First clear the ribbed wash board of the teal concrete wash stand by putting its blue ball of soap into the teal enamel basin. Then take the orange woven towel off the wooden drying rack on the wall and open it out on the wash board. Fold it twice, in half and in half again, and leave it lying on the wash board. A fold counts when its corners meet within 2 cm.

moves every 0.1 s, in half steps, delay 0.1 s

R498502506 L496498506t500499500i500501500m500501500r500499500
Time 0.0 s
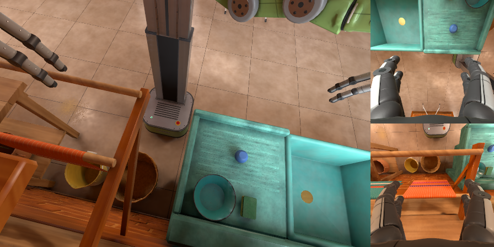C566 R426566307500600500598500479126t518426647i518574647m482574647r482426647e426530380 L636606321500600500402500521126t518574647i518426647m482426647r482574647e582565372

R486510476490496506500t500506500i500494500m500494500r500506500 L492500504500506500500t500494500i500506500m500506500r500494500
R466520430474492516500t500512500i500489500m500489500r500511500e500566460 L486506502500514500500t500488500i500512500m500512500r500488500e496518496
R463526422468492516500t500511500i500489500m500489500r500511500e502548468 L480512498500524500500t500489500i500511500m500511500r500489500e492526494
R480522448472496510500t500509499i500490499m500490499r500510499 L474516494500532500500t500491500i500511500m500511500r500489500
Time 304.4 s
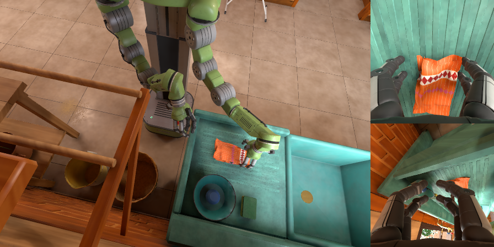C566 R512690325527581448564525572016t519484646i518516646m482516647r482484647e462693402 L595731308500600500479500402112t519564647i518436646m482436647r482564647e556682373

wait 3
L496496500
L496494496
L496492492
L498490488
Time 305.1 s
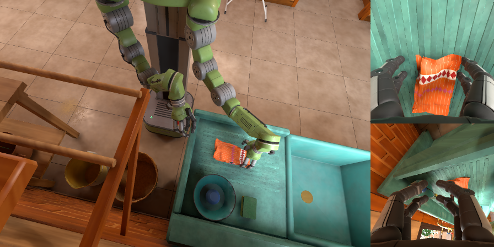C566 R512690325527581448564525572016t519484646i518516646m482516647r482484647e462693402 L595731307500600500479500402112t519564647i518436646m482436647r482564647e556682373

L506482486
L514478488
L524474490
L534476490
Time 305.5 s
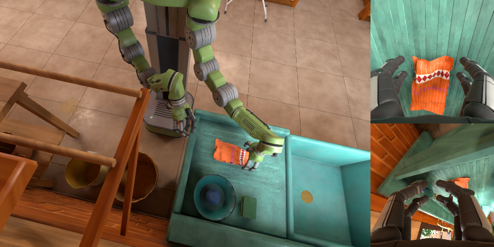C566 R512690325527581448564525572016t519484646i518516646m482516647r482484647e462693402 L597728304500600500479500402112t519564647i518436646m482436647r482564647e558678370

L548478490
L554484490
L546488492
L532490494
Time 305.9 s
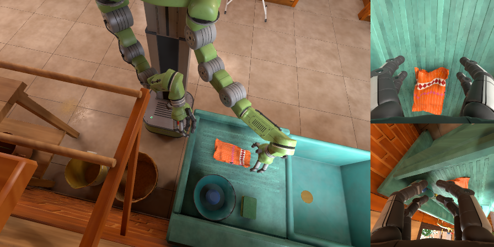C566 R512690325527581448564525572016t519484646i518516646m482516647r482484647e462693402 L607724301499600501479501402112t519564647i518436646m482436647r482564647e564671366

L516494500
hold
hold
hold
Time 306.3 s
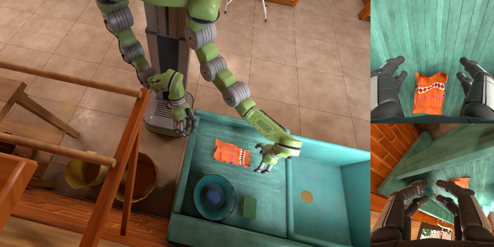C566 R512690325527581448564525572016t519484646i518516646m482516647r482484647e462693402 L610724301499600500479500402112t519564647i518436646m482436647r482564647e567667364

L496494504t500498500i500504500m500503500r500498500
L492492506t500492500i500509500m500508500r500492500
L488490508t500489500i500513500m500512500r500489500
L484488508t500491500i500513500m500512500r500489500
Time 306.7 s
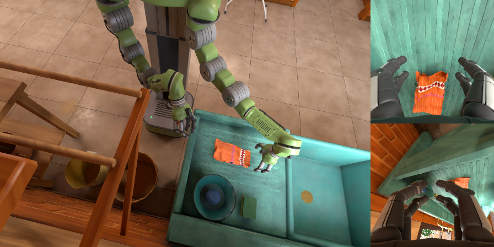C566 R512690325527581448564525572016t519484646i518516646m482516647r482484647e462693402 L609723301500600500479500402100t519558647i518442646m482441647r482559647e566668365

L484488510t500494500i500513500m500512500r500489500
L482490512t500496500i500513500m500512500r500489500
L480494512500502500500t500495500i500513500m500512500r500489500
L480496512500504500500t500493500i500512500m500512500r500488500
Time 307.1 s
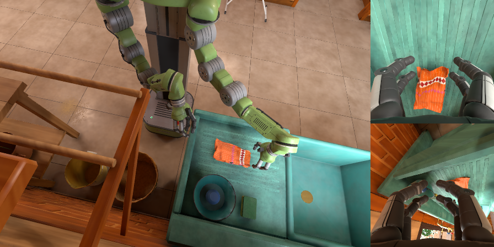C566 R512690325527581448564525572016t519484646i518516646m482516647r482484647e462693402 L606721303500600500479500402076t519550647i518458646m482456647r482545647e564670366

L480498512t500491500i500505500m500505500r500488500
L480498512500502500500t500491500i500504500m500505500r500495500
L478498512500502500500t500490500m500504500r500496500
L478498512500504500500t500499500i500503500r500496500
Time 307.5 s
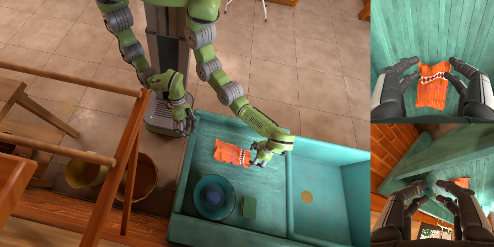C566 R512690325527581448564525572016t519484646i518516646m482516647r482484647e462693402 L602721304500600499477500403057t519539647i518466646m482465647r482534647e562673369

L480498512t500496499i500510498m500510498r500489498
L480498512502502500500t500496500i500501500m500501500r500499500
L480500512t500495499i500504499m500504499r500496499
L480498512500504502500t500497500i500496501m500497501r500504501
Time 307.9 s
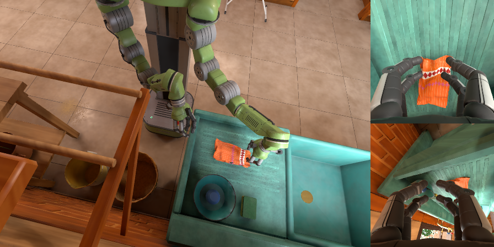C566 R512690325527581448564525572016t519484646i518516646m482516647r482484647e462693402 L598721306500600500475500403046t519534646i518472646m482471646r482528646e559675371

L480498512
L478498512500504500500i500496501
L478498512r500502500
L480500512m500499500
